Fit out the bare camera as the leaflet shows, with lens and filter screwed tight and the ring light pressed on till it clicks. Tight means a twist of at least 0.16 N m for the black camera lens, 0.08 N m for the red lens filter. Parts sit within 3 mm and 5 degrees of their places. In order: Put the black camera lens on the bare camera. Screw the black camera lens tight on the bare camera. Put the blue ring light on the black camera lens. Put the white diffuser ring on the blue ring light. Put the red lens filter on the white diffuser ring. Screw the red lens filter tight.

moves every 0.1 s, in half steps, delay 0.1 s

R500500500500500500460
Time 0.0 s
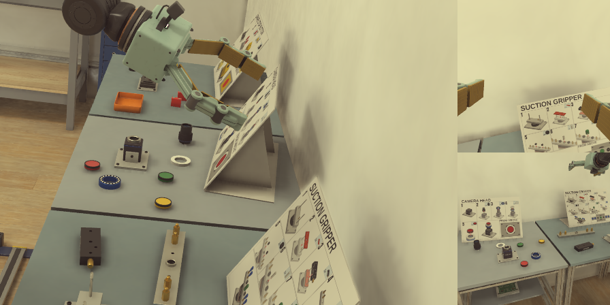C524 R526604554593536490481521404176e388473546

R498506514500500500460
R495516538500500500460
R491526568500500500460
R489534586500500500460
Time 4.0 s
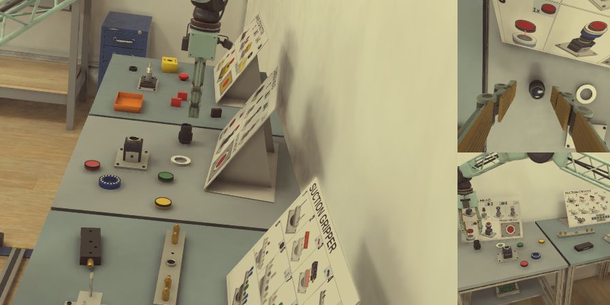C524 R499685748499600499499499400070e433568657

hold
hold
hold
hold
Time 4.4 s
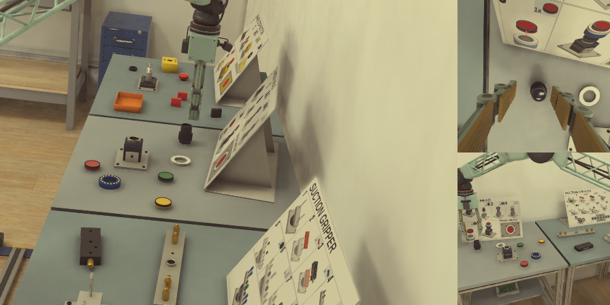C524 R500685748500600500499500400070e434567656

R486514488
R472532478
R474556482
R488574490
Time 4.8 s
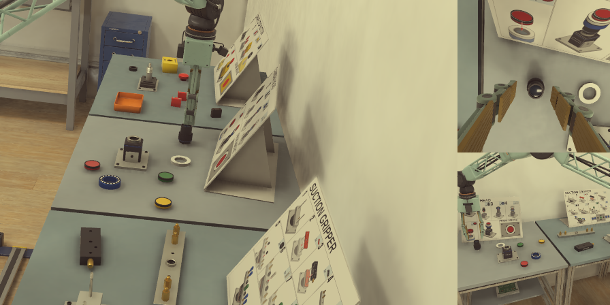C524 R495694745500600500499500400070e432563655

R498574496
R500552498
R500522500
hold
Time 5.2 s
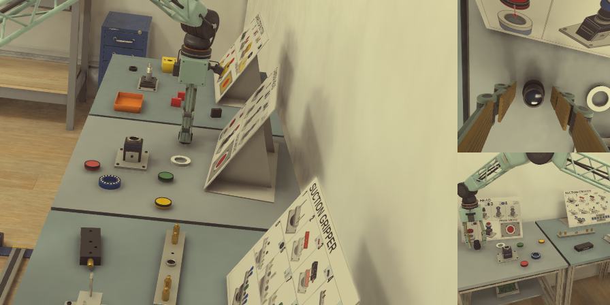C524 R495703744500600500499500400070e433569657

hold
hold
R500500500500500500460
R500500500500500500460
R500500500500500500460
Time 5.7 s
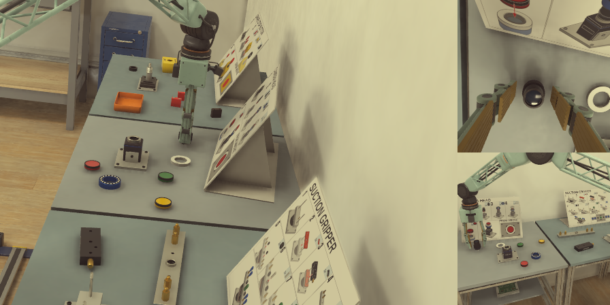C524 R495703744500600500499500400070e433568657

R500500500500500500460
R500500500500500500460
R500500500500500500460
R500496500500500500490
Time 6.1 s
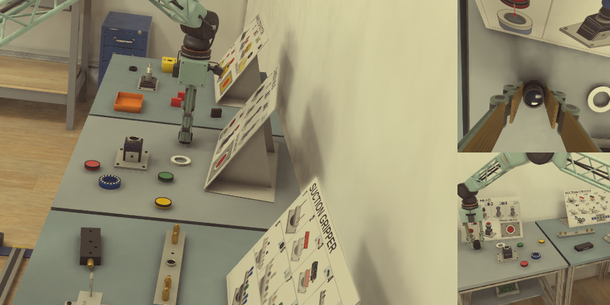C524 R495703744500600500499500400042e433568657

R496478494500500500490
R488456486500500500490
R472440466
R457440447
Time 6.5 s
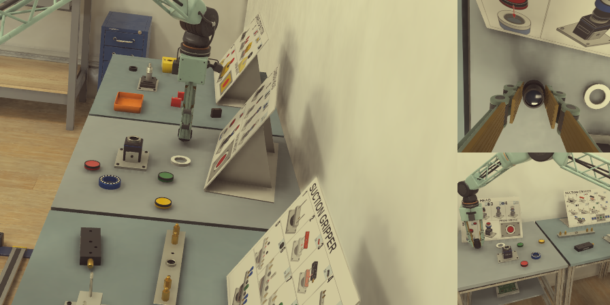C524 R493697742500600501499501400042e431559654

R445448433
R439458425
R437468423
R437470423494498504500
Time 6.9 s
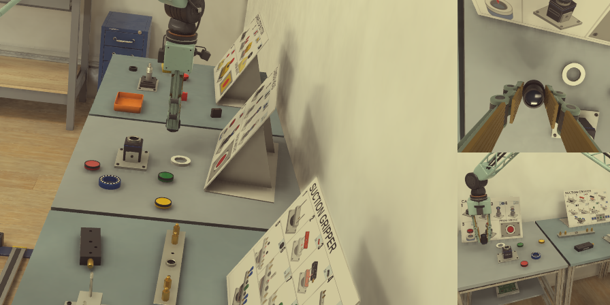C524 R482688728502600503499503400042e422536643

R437470421
R437472421
R439474425
R445480433
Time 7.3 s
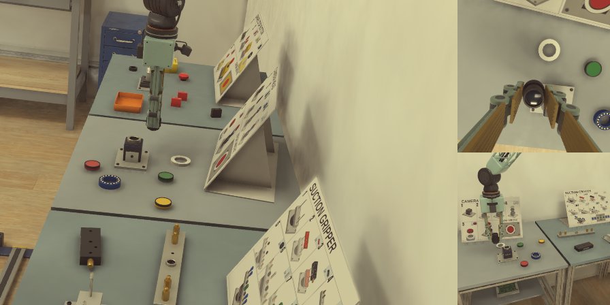C524 R468682711501600502500502400042e414520633

R457494449
R472506468
R486510484496498502500
hold
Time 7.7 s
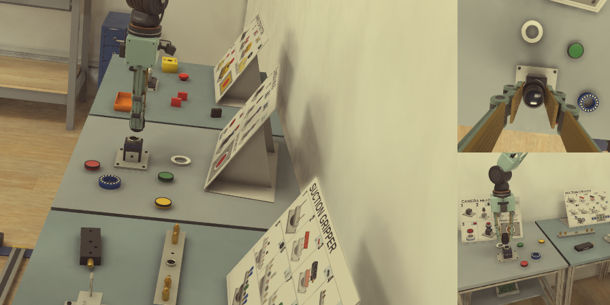C524 R460681701501600501500501400042e411515629

hold
hold
hold
R500504500
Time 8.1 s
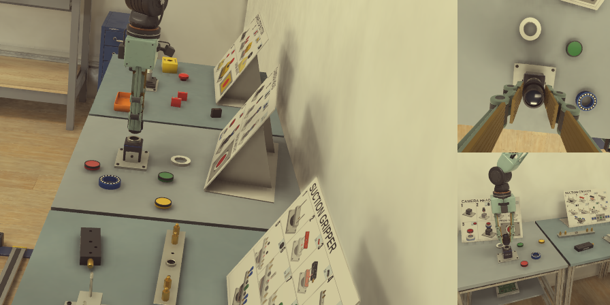C524 R460681701500600500501500400042e411516630

R500508500
R500512500
R500510500
R500510500
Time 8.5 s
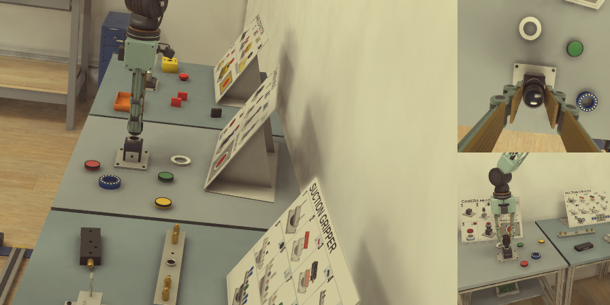C524 R460683701500600500501500400042e412517631

R500510500
R500510500
R500508500
R500508500
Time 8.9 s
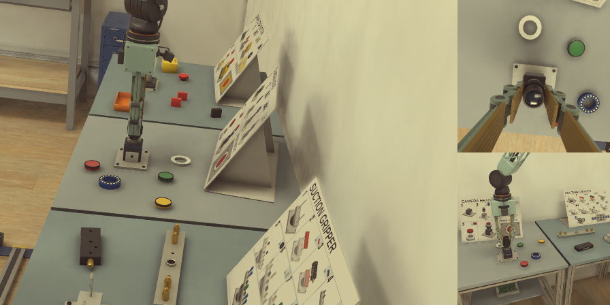C524 R460685701500600500501500400042e412518632

R500506500
R500500500
hold
hold
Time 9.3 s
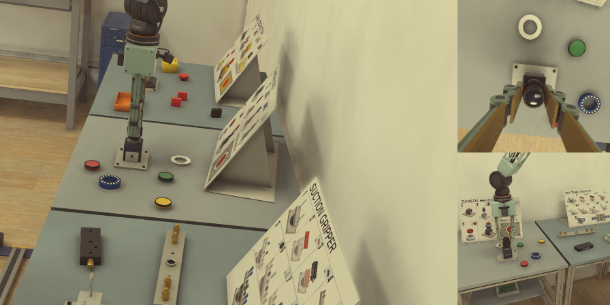C524 R460686701500600500501500400042e412518632

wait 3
R500500500500506500500
R500500502500534500500
R500500502500566500500
R500500500500580500500
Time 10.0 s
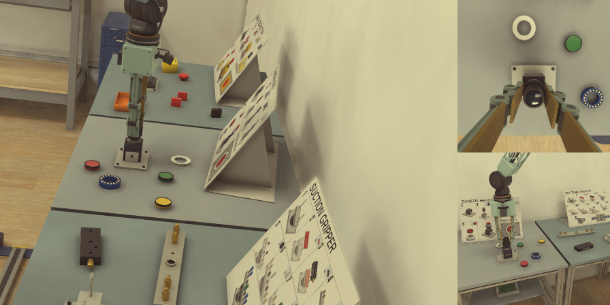C524 R460686701500600500468500405042e412518632

R500500500500582500500
R500500500500582500500
R500500502500580500500
R500500502500580500500
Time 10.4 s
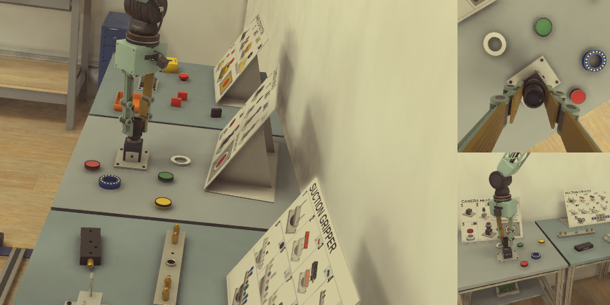C524 R460686701500600500424500435042e412518632

R500500500500582500500
R500500500500582500500
R500500500500582500500
R500498500500582500500
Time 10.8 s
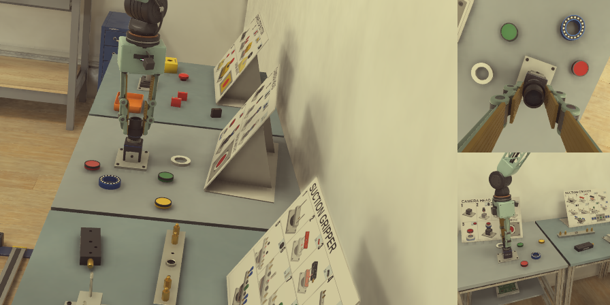C524 R460686701500600500400500500042e412518632

R500498500500580500500
R500498500500580500500
R500498502500580500500
R500498500500582500500
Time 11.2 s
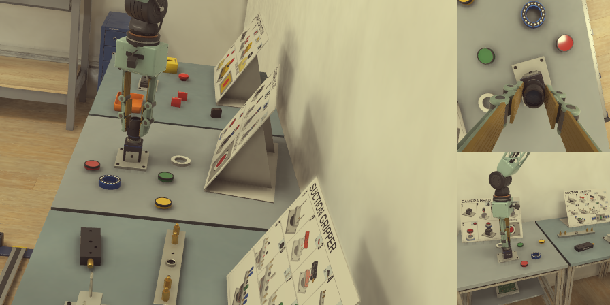C524 R460686701500600500414500551042e412518632

R500498500500582500500
R500498500500582500500
R500498500500580500500
R500498500500580500500
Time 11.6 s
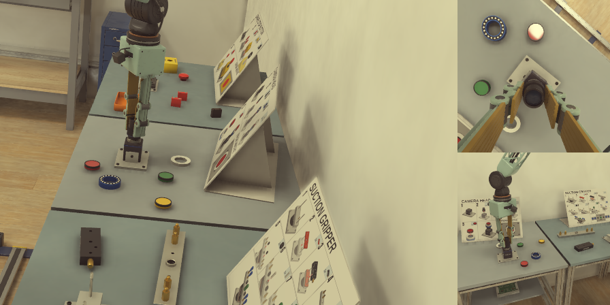C524 R460686701500600500459500591042e413518632

R500498500500582500500
R500498500500582500500
R500498500500582500500
R500498500500582500500
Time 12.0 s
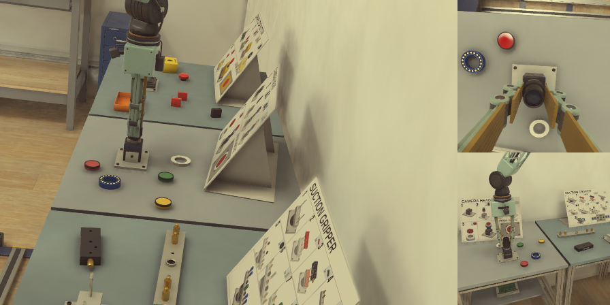C524 R460686701500600500520500598042e413518632

R500498500500580500500
R500498500500580500500
R500498500500582500500
R500498502500582500500
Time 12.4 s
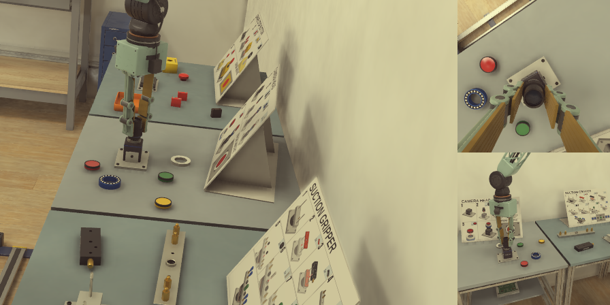C524 R460686701500600500573500568042e413518632

R500498502500582500500
R500498500500580500500
R500498500500580500500
R500498500500582500500
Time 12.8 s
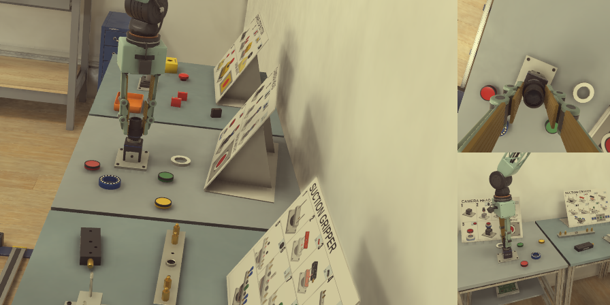C524 R460686701500600500599500514042e412518632

R500498502500582500500
R500496502500562500500
R500494500500530500500
hold
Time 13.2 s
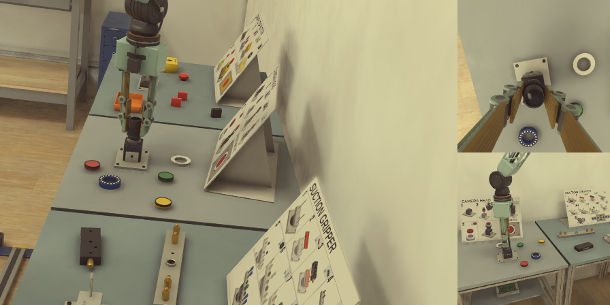C524 R460686701500600500595500470042e412518632

hold
R500498500
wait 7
R500500500500500500511
hold
hold
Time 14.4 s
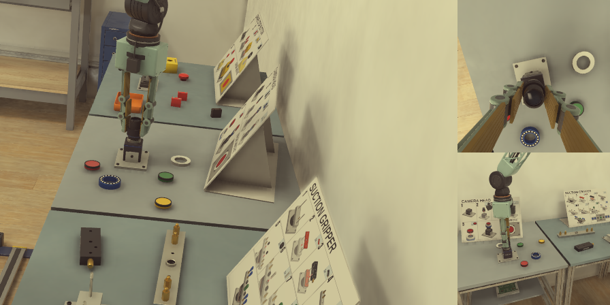C524 R460686701500600500595500470045e412518632

hold
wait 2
R500502500
R500502500500478500500
R500502502500446500500
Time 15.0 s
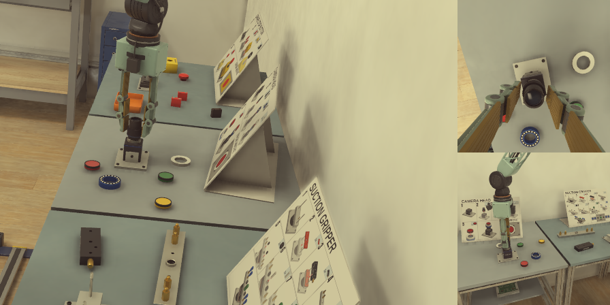C524 R460686701500600500596500471053e413518632

R498500500500424500500
R500500500500418500500
R500500500500416500500
R500500500500418500500
